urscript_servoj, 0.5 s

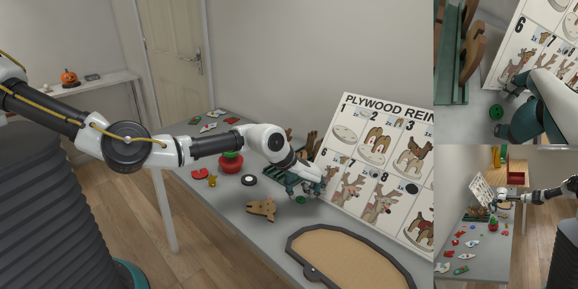R joints 27 49 46 27 -49 27, 431 -737 807, 0 -1 -100, 62 -79 1, 39, tips 15 20 124, 24 74 126, 7 74 126, -10 40 66, -21 39 59. Torso joints 336. Base. Camera -139 -858 1297, 72 49 -50, 53 -85 -8
servoj([0.4789, 0.8547, 0.8030, 0.4697, -0.8535, 0.4685])
rq_move(152)
set_thumb([0.015, 0.020, 0.124])
set_index([0.024, 0.074, 0.126])
set_middle([0.007, 0.074, 0.126])
set_ring([-0.010, 0.040, 0.066])
set_little([-0.021, 0.039, 0.059])
set_torso([0.336])
set_base([0.000, 0.000, 0.0000])

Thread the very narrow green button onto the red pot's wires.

servoj([0.4978, 0.8327, 0.7463, 0.4556, -0.8061, 0.4517])
rq_move(151)
set_thumb([0.014, 0.020, 0.124])
set_base([0.000, 0.000, 0.0004])
